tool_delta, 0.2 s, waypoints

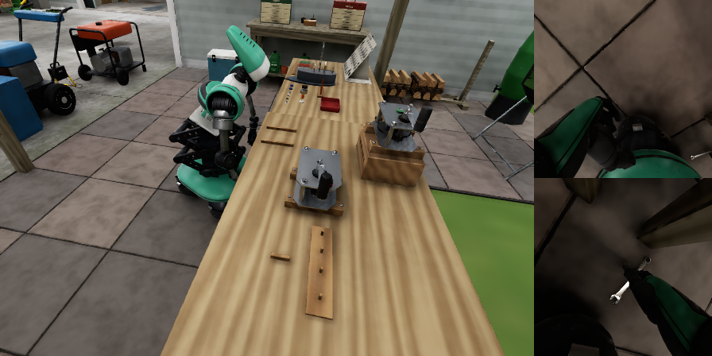R -98 1360 1287, -69 71 16, 66 70 -29, 28, tips 55 104 74, 26 140 101, 4 153 102, -17 145 97, -40 123 85. L -60 1176 1893, -16 47 -87, -9 -88 -46, 21, tips 17 -22 107, 17 -72 108, 6 -44 74, -10 -40 66, -22 -39 59. Base. Camera 1447, 3 62 78, 100 -5 0

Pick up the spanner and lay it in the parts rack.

R499504496499501500499t500500500i500503496m500501500r500500500l500500500 L500500500500500500499i500501500m500500500r500500500l500500499 B500500500
